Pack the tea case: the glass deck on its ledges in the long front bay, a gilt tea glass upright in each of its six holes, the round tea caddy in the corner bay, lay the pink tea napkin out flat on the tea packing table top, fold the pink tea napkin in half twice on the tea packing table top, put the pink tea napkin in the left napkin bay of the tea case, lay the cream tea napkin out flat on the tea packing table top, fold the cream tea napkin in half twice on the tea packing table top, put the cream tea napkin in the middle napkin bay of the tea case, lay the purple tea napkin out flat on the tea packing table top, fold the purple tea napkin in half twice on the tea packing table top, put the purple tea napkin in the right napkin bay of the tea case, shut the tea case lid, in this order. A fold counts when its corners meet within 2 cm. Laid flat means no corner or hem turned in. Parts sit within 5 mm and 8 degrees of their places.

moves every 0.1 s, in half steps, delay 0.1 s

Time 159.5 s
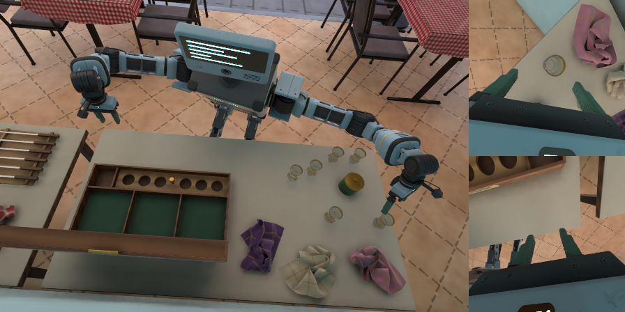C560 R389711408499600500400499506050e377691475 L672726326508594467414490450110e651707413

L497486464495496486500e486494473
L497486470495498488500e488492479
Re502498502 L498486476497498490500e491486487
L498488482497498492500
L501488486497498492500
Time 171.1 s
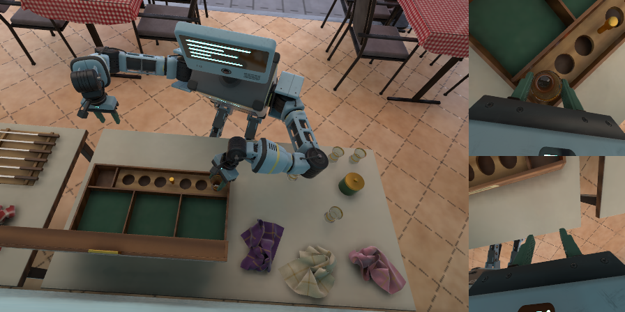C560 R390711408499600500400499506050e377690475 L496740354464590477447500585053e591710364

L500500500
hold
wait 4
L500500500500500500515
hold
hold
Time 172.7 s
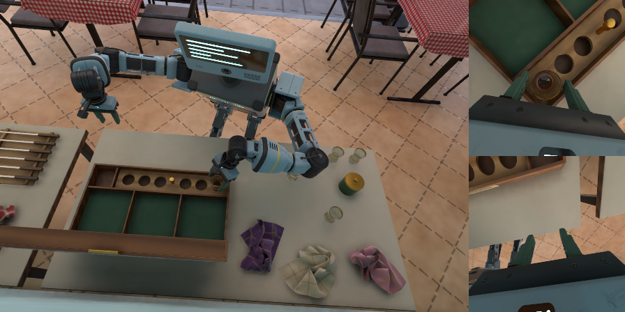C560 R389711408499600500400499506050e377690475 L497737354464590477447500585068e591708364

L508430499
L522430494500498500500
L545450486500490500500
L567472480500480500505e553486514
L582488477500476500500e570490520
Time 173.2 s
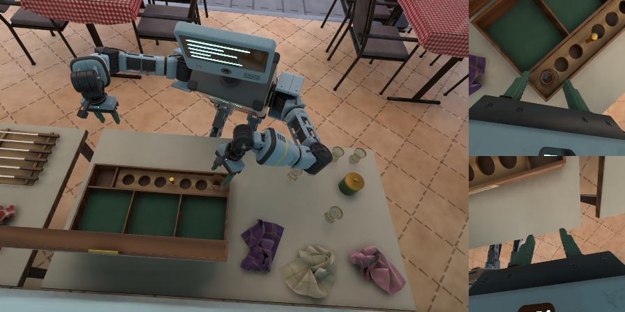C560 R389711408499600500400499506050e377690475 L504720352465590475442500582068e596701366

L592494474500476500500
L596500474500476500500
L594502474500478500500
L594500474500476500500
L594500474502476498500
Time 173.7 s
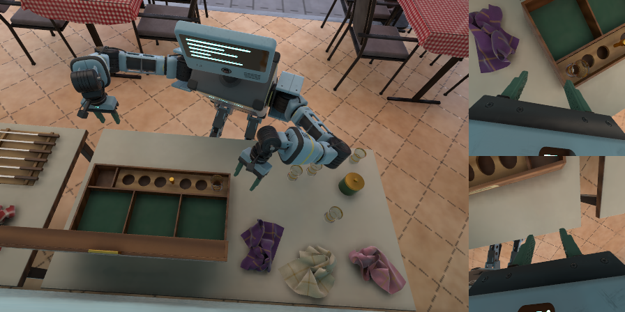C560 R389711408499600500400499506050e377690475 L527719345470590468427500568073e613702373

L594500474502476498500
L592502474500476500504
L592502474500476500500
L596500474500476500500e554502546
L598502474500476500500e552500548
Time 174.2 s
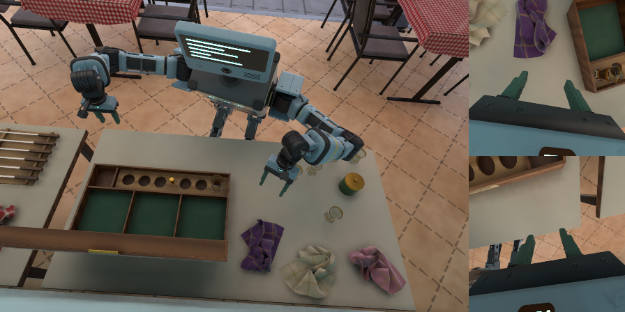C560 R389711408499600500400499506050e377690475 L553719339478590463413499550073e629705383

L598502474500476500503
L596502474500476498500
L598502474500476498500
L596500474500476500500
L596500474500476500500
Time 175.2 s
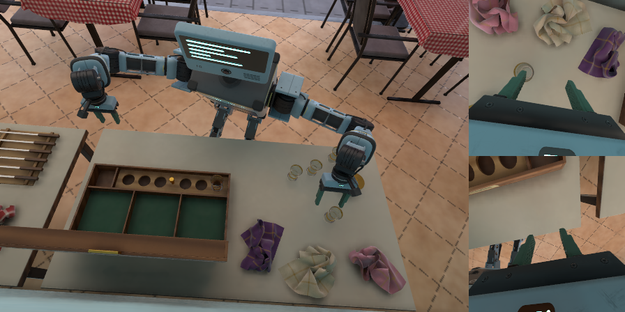C560 R389711408499600500400499506050e377691475 L607720325496591458400499507079e647707404

L547526486498488500500
L523530492
L506526497500498500500
L500514500
hold
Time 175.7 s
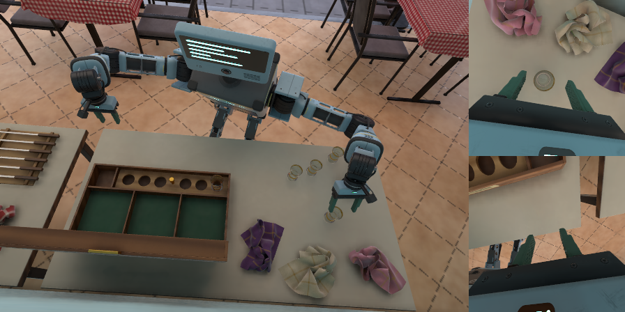C560 R389711408499600500400499506050e377691475 L618726322501591457400499497079e649708409

hold
L498506498
L498512498500500500503
L498522500
L500530502500500500497
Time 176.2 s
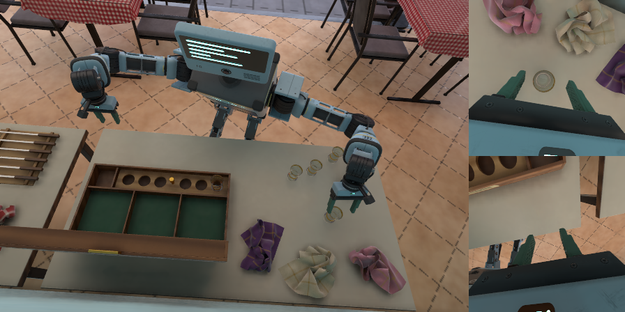C560 R389711408499600500400499506050e377691475 L618729322501590457400499497082e650708409

L500538502
L500542502
L500542502
L500536500
L500526500
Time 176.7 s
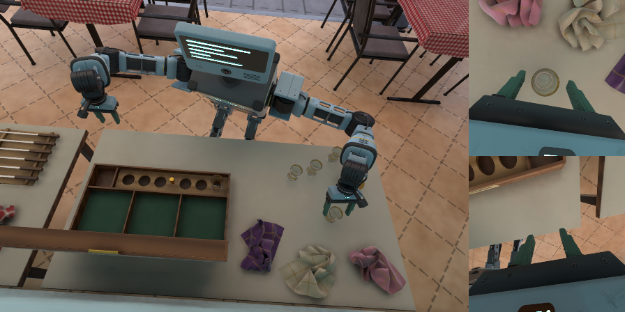C560 R389711408499600500400499506050e377691475 L618740322501590457400499497079e651709412

L498514500500500500497
L498508500
L500502500
hold
hold
L500500500500500500497
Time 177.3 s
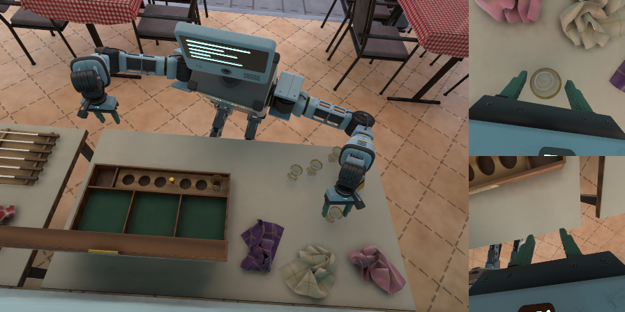C560 R389711408499600500400499506050e377691475 L618742322501591457400500497076e651709413

hold
L500500500500500500497
hold
L500500500500500500497
hold
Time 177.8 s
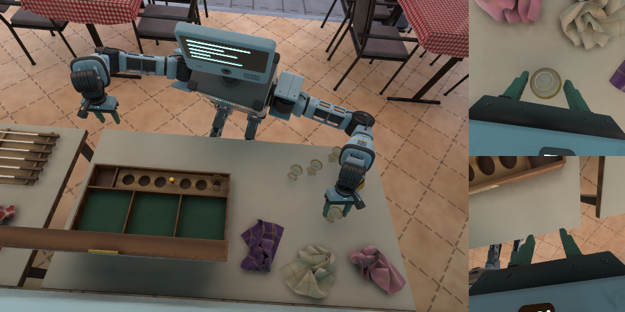C560 R389711408499600500400499506050e377691475 L618742322501590457400500497067e651709413

L500500500500500500497
hold
L500500500500500500497
hold
L500500500500500500497
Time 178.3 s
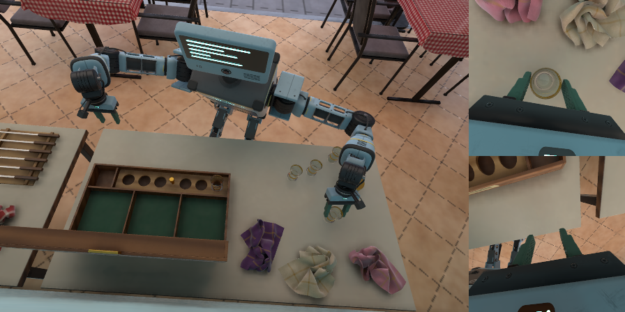C560 R389711408499600500400499506050e377691475 L618742322501590457400500497061e651709413

hold
L500500500500500500497
hold
L500500500500500500497
hold
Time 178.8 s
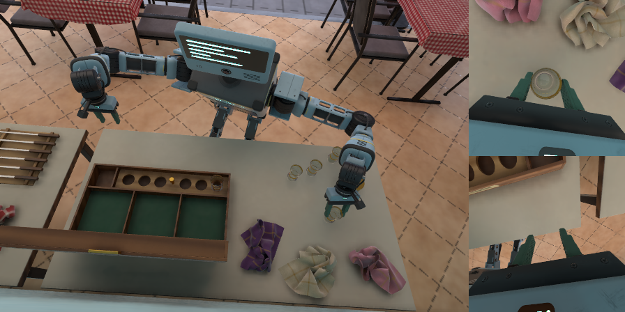C560 R389711408499600500400499506050e377691475 L618742322501590457400500497052e651709413

L500500500500500500497
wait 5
L500492500
L500480500
L498462500
L500444500
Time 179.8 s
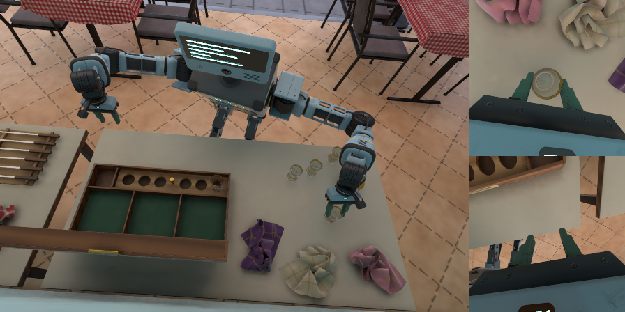C560 R389711408499600500400499506050e377691475 L618740322501591457400500497051e651709412

L502424498
L500410498
Re502500500 L496404498e481484465
L488410501
L466428507500506500500
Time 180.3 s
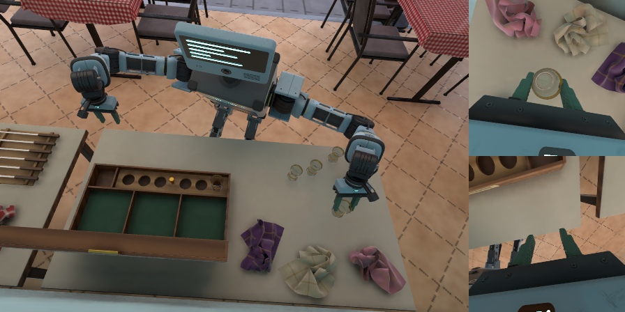C560 R389711408499600501400499506050e377690475 L618717322501590457400499497051e646706403

L443456513500514500500
L419478517500518498500
L404490522500520500500
L402498522500522500500
L404500524500522500500
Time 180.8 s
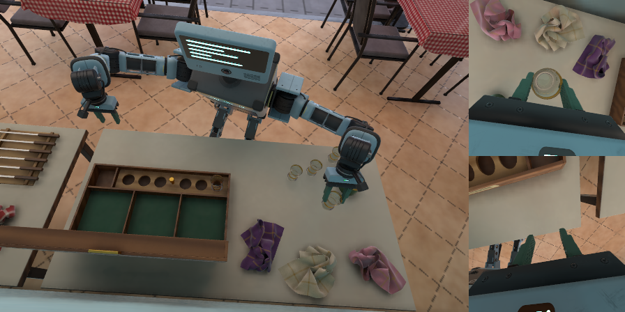C560 R389711408499600501400499506050e377690475 L598708326495590458401500512051e641704396

L402502524500522500500
L402502524500522500500e471490470
L400500525500522500500
L400498527500522502500
L398500527500522502500
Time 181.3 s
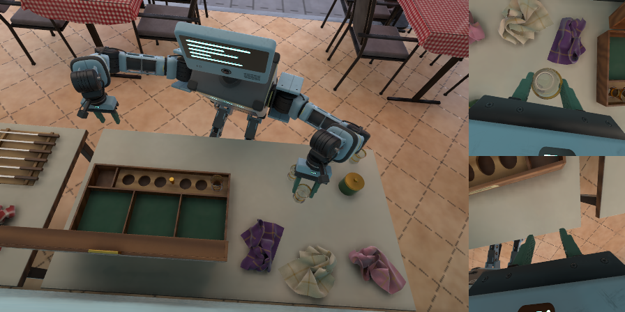C560 R389711408499600500400499506050e377690475 L570708332487590459405500532051e632701386

L398500525500522500500
L400500525500522500500e444486461
L400500523500522500500e445484465
L402498522500522502500
L402500522500522502500
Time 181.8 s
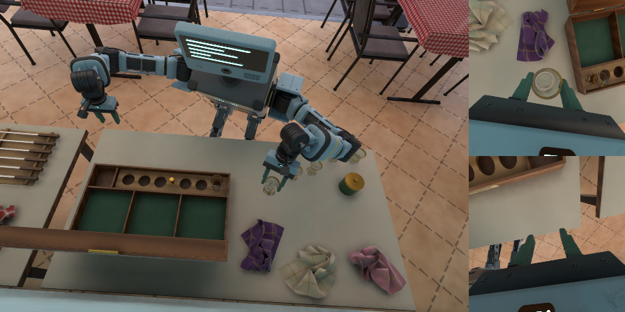C560 R389711408499600501400499506050e377691475 L542708339478590463414500551051e616698375

L400502525500522500500
L398504525500522500500
L400502525500522500500e428488476
L402500524500522500500e426486480
L402498524500522500500e422490483
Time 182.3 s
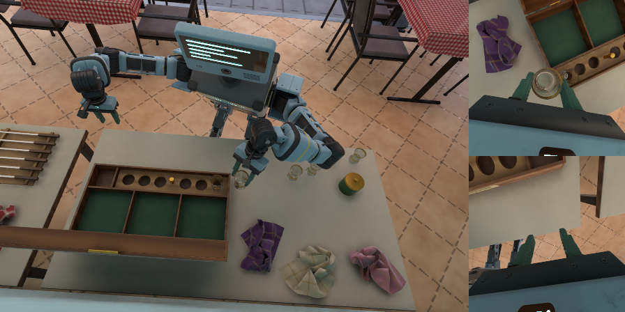C560 R389711408499600501400499506050e377691475 L515708345471591469426500568051e596695367

L402500524500522502500e423494487
L404500526500522502500e425490492
L406502526500520500500
L414510523498520500500
L427526520498518502500
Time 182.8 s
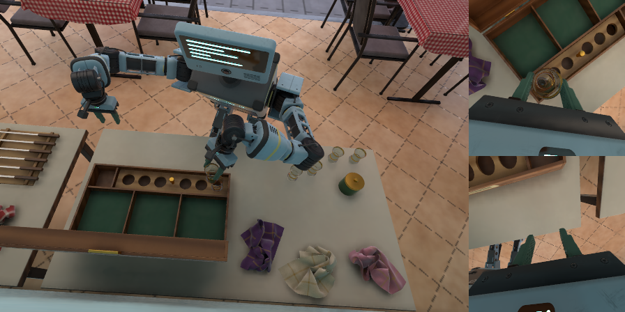C560 R389711408499600501400499506050e377690475 L488709352466591476442500581051e574694365

L453552512500510502500
L480570506
L494572503
L500560500
L502542500
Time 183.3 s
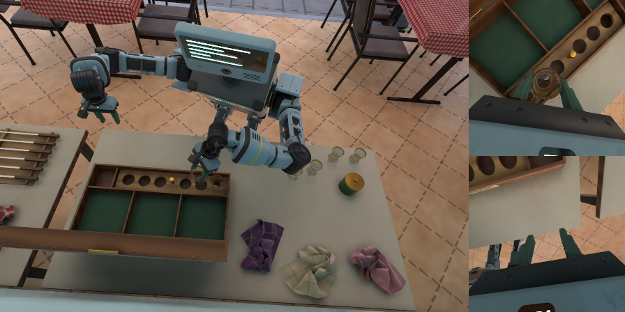C560 R389711408499600500400499506050e377690475 L479723354464590478447500585051e571701363

L502524502e510506499
L502510502
hold
hold
hold
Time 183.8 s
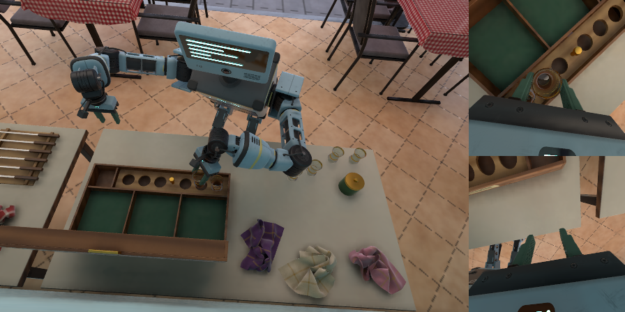C560 R389711408499600500400499506050e377690475 L479729355463590478447500585051e573704363

L500500500
L502502500
L504504502
L506506503
L506508503
L504508502
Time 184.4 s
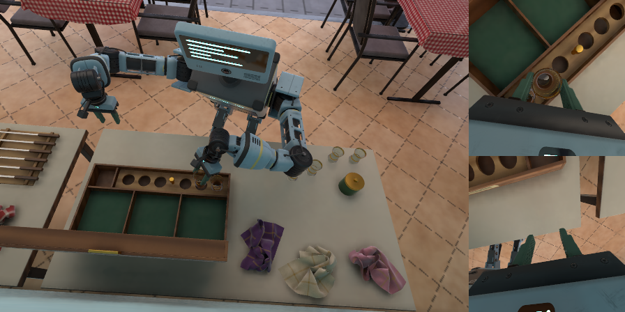C560 R389711408499600500400499506050e377690475 L480731355463590478447500585051e574705363

L504510500
L502510500
L500510500
L500510502
L500510502
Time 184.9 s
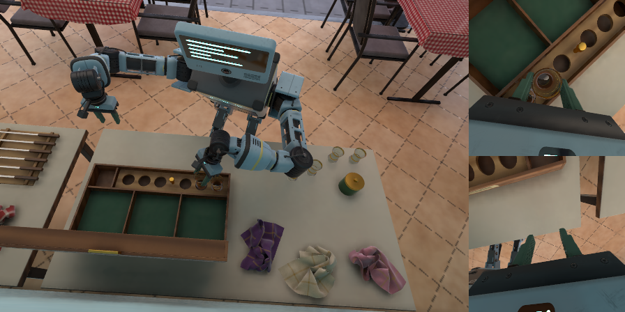C560 R389711408499600500400499506050e377690475 L481733355463590478447500585051e574706363

L500510500
L500510500
L498510500
L498510500
L500510500
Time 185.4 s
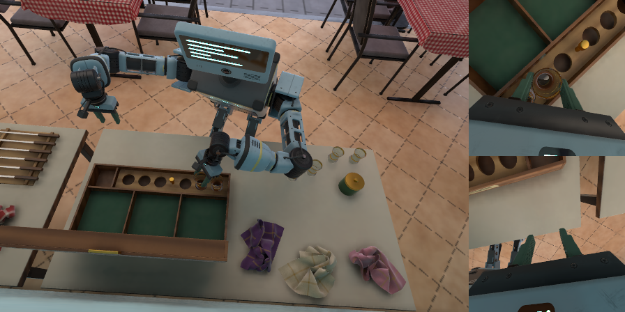C560 R389711408499600500400499506050e377690475 L481736355463590478447500585051e575708363

L500510500
L500510500
L500510500
L500510500
L500510500
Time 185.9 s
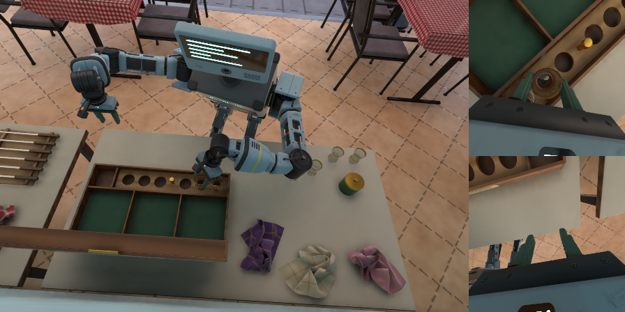C560 R389711408499600500400499506050e377690475 L481739355463590478447499585051e575710363

L500510500
L500510500
L500510502
L500500500
hold
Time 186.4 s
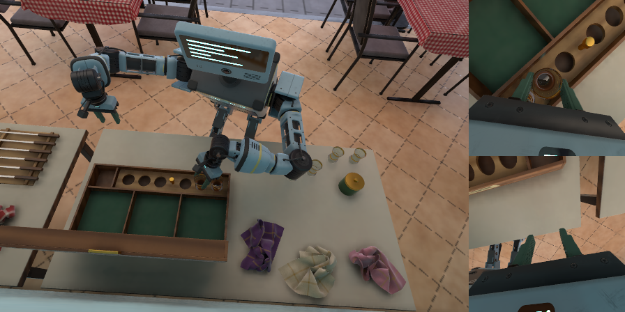C560 R390711408499600500400499506050e377690475 L481740355463590477447500585051e575711363

hold
hold
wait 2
L500500500500502500517
hold
hold
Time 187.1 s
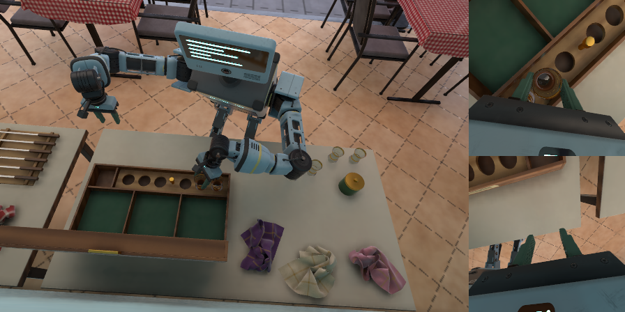C560 R389711408499600500400499506050e377690475 L480740355463590478448500585058e575711363

hold
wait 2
L500490500
L500476500
L500454500
L502436500
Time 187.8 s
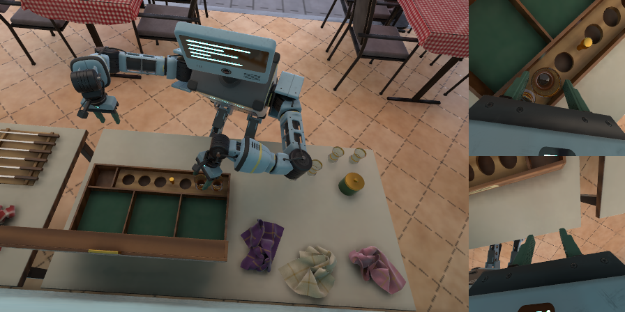C560 R389711408499600500400499506050e377690475 L481737355463590478448500585068e574708363

L510428501
L522432502500498500504
L546448500500490500500
L568470500500484500500e552482504
L584488499500482500500e569492506
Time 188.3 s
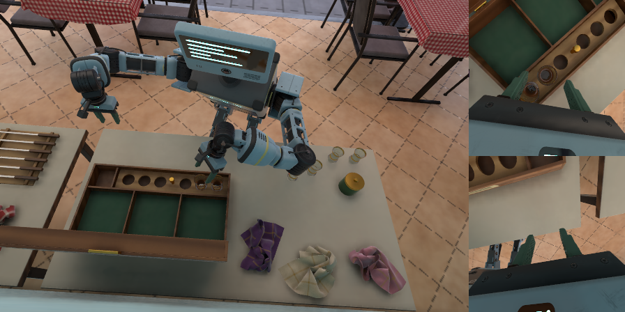C560 R389711408499600500400499506050e377691475 L488720355464590476443499582072e581701364

L592496498500482500500e579502509
L597500502500482500500e582502515
L599500504502482498504e582504519
L597496504502480498500e584498525
L595498502500480500500e581504529
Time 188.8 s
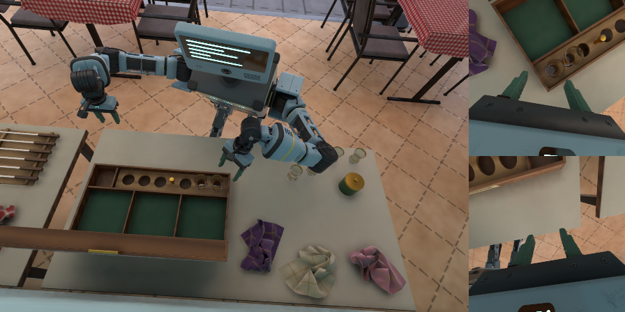C560 R389711408499600500400499506050e377690475 L512719356468590471431500573076e599701367

L597500502500482500500e581508535
L598504502502482498500e582506541
L596500500502482498500
L598498500500480500500
L596496500500480500500
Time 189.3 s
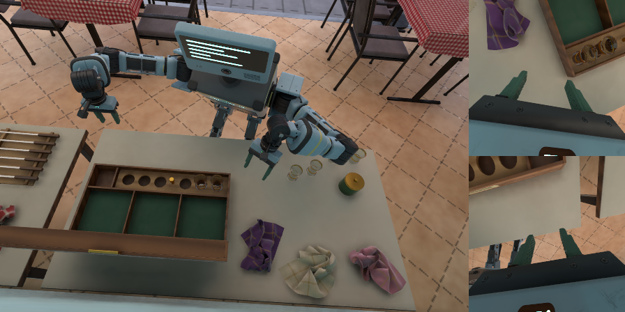C560 R389711408499600500400499506050e377690475 L538719357475590466419500559076e622703378

L598496498500482500505
L598498500502482500500
L600498501502480498500
L600496501500482498500
L598498502500482500500
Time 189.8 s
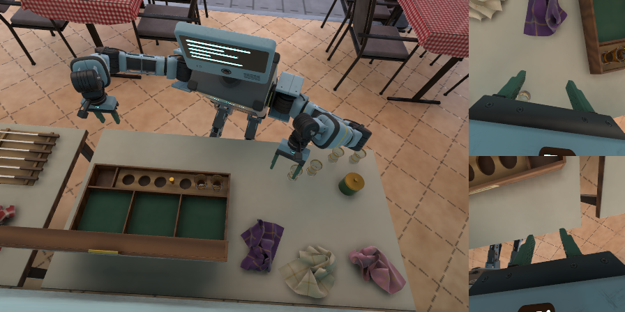C560 R389711408499600500400499506050e377691475 L566718357481590462410499543081e641705396

L597500508500480500500
L596502516500478498503
L593504526500478498500
L591504532500478500497e530510592
L592504538500476500500
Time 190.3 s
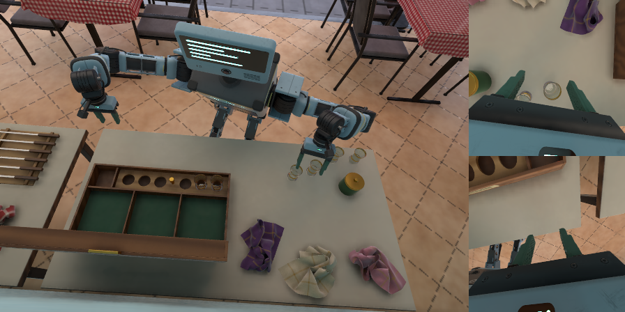C560 R389711408499600500400499506050e377690475 L595718362490590458403500523084e656707426

L594504540500476500500
L594504538502476500500
L594504538502478500500
L590504539500478498500
L588504541500476498503e494502589
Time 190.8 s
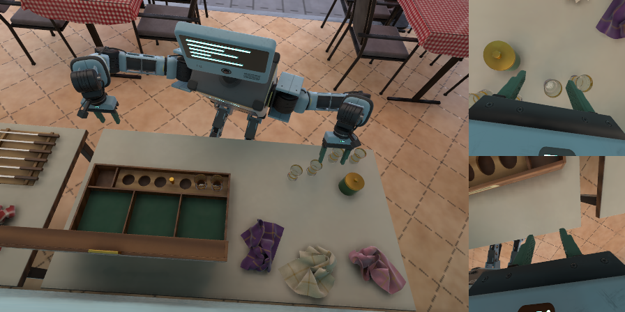C560 R389711408499600500400499506050e377690475 L618719371498591458400499504081e658710448

L588502541500476500500e489500581
L592502542500476500497
L590504541500476500500
L590504541502476498500
L592504542502476498500e486512543
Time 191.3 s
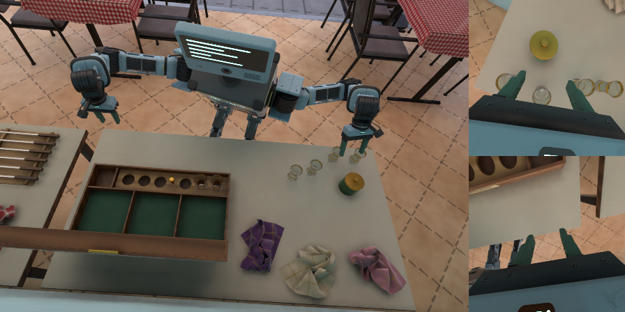C560 R389711408499600500400499506050e377690475 L645720384508590458402499479081e654712473

L588506539500478500500
L567516528500484500500
L544526518500488498503
L521528508
L506524501500498500497
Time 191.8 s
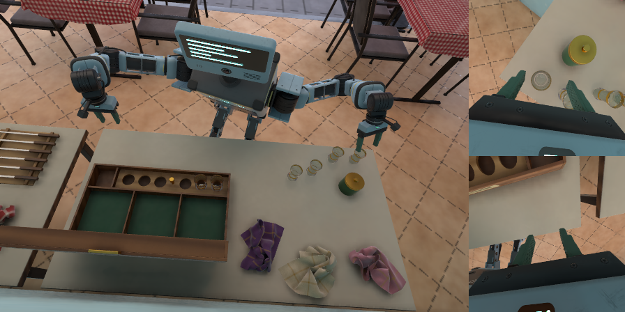C560 R389711408499600500400499506050e377690475 L663725393515590460407500463084e651716481

L500514500
hold
L500500500
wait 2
L500500500500500500503
hold
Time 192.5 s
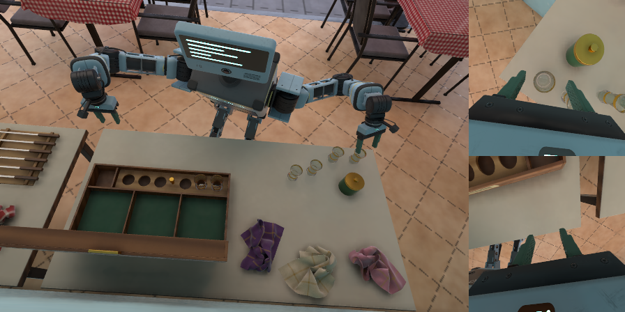C560 R389711408499600500400499506050e377690475 L664727393515590460407500463081e650716481

L500500500500500500497
hold
hold
L500504498
L500510498500500500497
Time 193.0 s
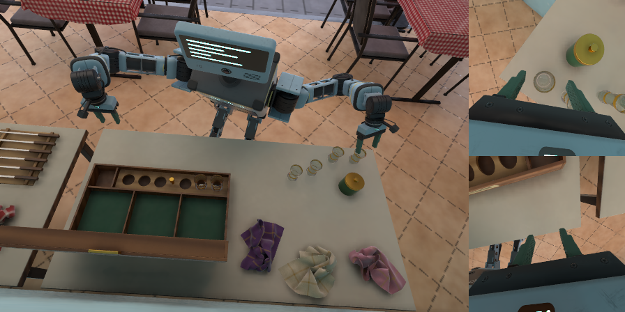C560 R389711408499600500400499506050e377690475 L664727393515590460407500463081e650716481

L502520500
L502530500
L502538500e495522506
L502542500
L502540500
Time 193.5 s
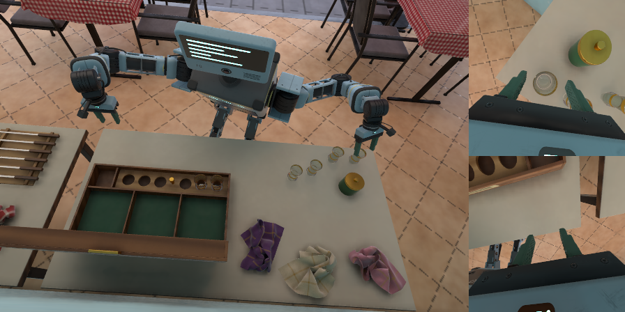C560 R389711408499600500400499506050e377690475 L664734392515590460407500463078e649719483

L500534502500500500503
L500524500
L500514500500500500497
L500506500
hold
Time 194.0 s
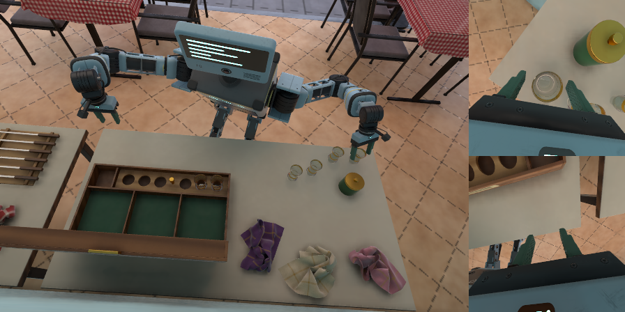C560 R389711408499600500400499506050e377690475 L664742392515591460407500463078e648722485

hold
L500500500
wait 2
L500500500500500500497
hold
L500500500500500500497
hold
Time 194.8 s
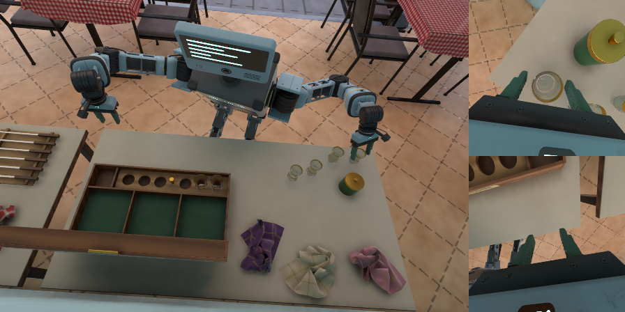C560 R389711408499600500400499506050e377690475 L664742392515591460407500463072e648722485

L500500500500500500497
hold
L500500500500500500497
hold
L500500500500500500497
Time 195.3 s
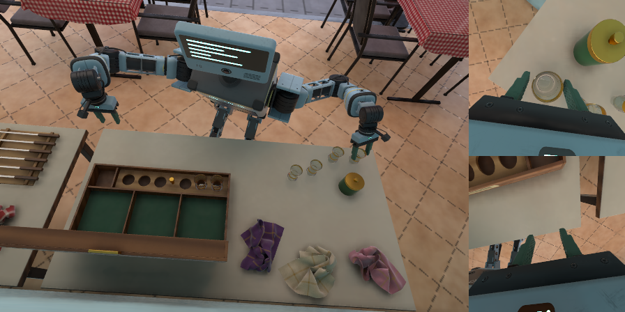C560 R389711408499600500400499506050e377690475 L664742392515591460407500463066e648722485

hold
L500500500500500500497
hold
L500500500500500500497
hold
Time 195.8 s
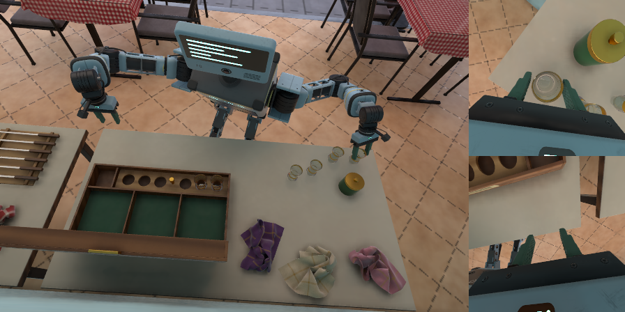C560 R389711408499600500400499506050e377690475 L664742392515591460407500463057e648722485

L500500500500500500497
hold
L500500500500500500497
hold
L500500500500500500497
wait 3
L500492500
L500480500
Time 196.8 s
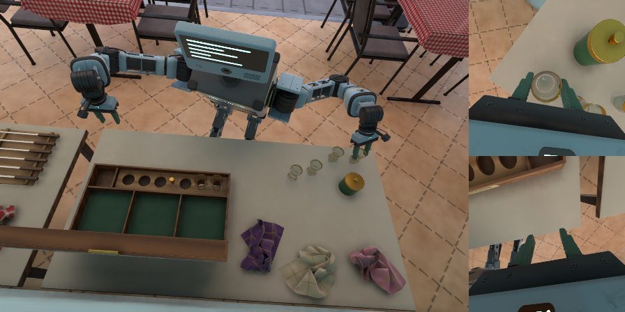C560 R389711408499600500400499506050e377690475 L664742392515591460407500463052e648722485

L500462500e507490489
L500444498e512484479
L500426498e514470477
L498414498e516460471
L494410497e517462462
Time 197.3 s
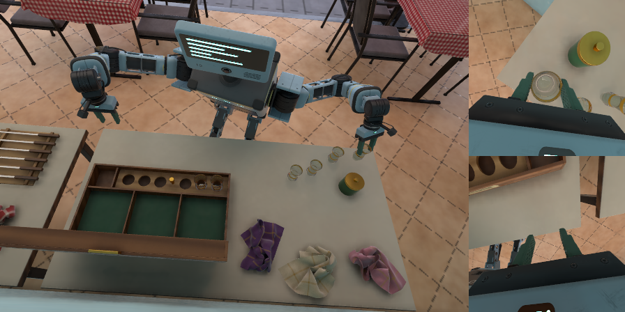C560 R390711408499600501400499506050e377691475 L664727392515591460407500463052e651715480

L492412495
L473432488500506500500
L450456480500514500500e504456482
L427478468500520500500e504462482
L412492461500522500500e507474469
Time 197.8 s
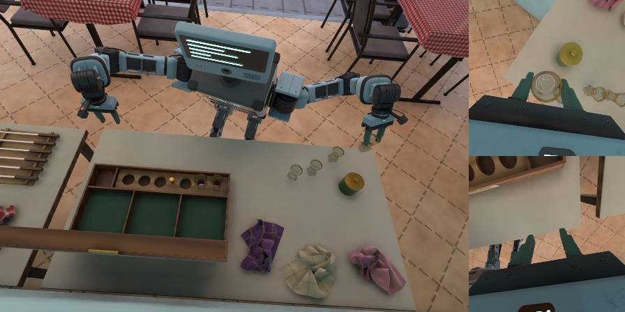C560 R390711408499600501400499506050e377690475 L658709389513591460405500468052e654706473

L404498458500524500500e505466469
L404498458500524500500e507468461
L402498458500526500500e511482443
L406500458498526500500e510492431
L408500458498524500500e507492423
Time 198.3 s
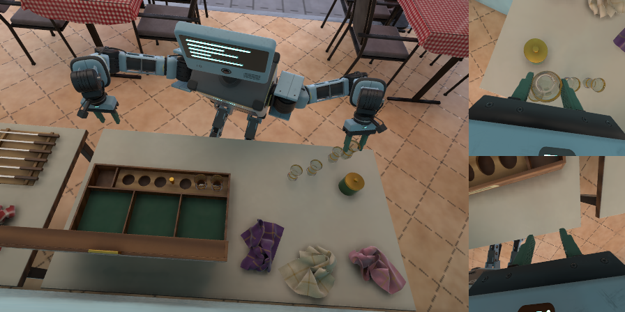C560 R389711408499600500400499506050e377690475 L630708377503591458400500493052e656698458

L408498462500524502500e505496415
L407498464500524502500e500502402
L406500462500524500500e495512390
L404500460500524500500
L404502460500524502500
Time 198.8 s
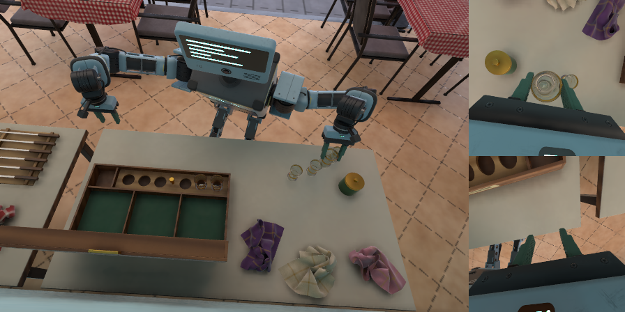C560 R389711408499600500400499506050e377690475 L604708366494591458401500515052e656700429

L404502462500524502500
Re500502500 L405502468500524500500e438552359
L402500480498520500500e434526385
L399496493498518500500e438500409
L395496497500518500500e437484423
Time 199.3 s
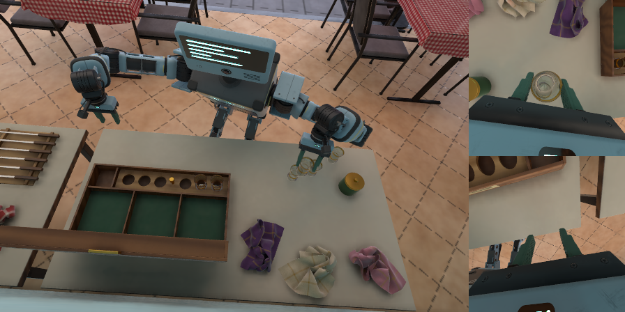C560 R390711408499600500400499506050e377691475 L577708358485591460407500536052e640709394

L396496499500516500500e440470437
L398498501500516500500e445462448
Re500498502 L398498501500518502500e446458458
L400500501500518502500e440462461
L402500500500516502500e432474458
